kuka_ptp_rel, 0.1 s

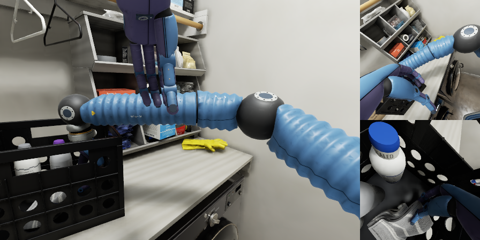R joints 109 -21 -94 68 -71 91 -26, 509 492 92, -23 48 -85, 34 -78 -53, 6, tips 10 25 144, 25 45 144, 0 48 146, -11 43 138. L joints 156 58 -90 135 120 -99 97, 298 199 393, -1 -16 -99, -96 -28 5, 58, tips 15 -5 144, 23 -77 142, 6 -78 142, -11 -78 137. Torso joints 460. Camera 26 175 432, 97 1 -24, 2 -100 5

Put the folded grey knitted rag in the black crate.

R: PTP_REL {A1 -0.66, A2 0.01, A3 0.46, A4 0.24, A5 -1.16, A6 0.38, A7 0.38}
R: GRIP(0.0)
L: GRIP(57.7)
